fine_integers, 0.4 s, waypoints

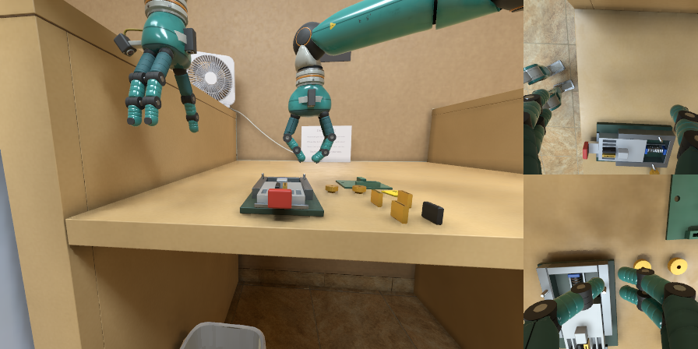R 601 -277 938, 0 -1 -100, -43 -90 1, 15, tips 0 -15 144, 12 16 145, -12 17 146. L 561 -4 1002, 0 0 -100, 90 -43 0, 126, tips 0 75 145, 12 -74 147, -12 -74 147. Head -18 8. Camera 183 -29 964, 94 -31 -14, -31 -95 0
60107,-27734,93796,30532,-6826,26,1459,0,-1546,14385,1151,1566,14539,-1152,1681,14555,56081,-379,100154,26524,16821,-62,12610,0,7514,14544,1151,-7408,14653,-1152,-7408,14653,-3187,1415

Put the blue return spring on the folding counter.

59864,-22252,93398,30215,-6755,-144,1973,0,-1846,14485,1151,1766,14639,-1151,1833,14625,56088,-373,100114,26526,16820,-69,12610,0,7515,14544,1151,-7408,14653,-1152,-7408,14653,-3187,1415
